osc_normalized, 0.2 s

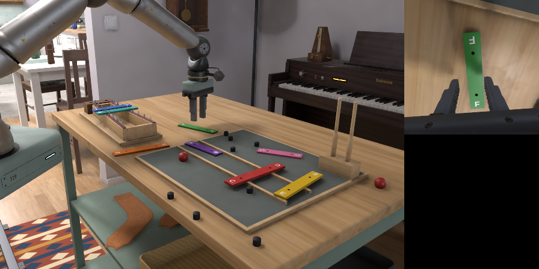R 457 470 845, 0 -1 -100, -36 -93 1, 38. Base. Camera 776 -671 1186, -24 91 -32, 97 26 0

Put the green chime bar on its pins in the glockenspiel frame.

[0.007, -0.026, -0.006, 0.008, -0.004, -0.001, 0.31, 0.000, 0.000, 0.000]
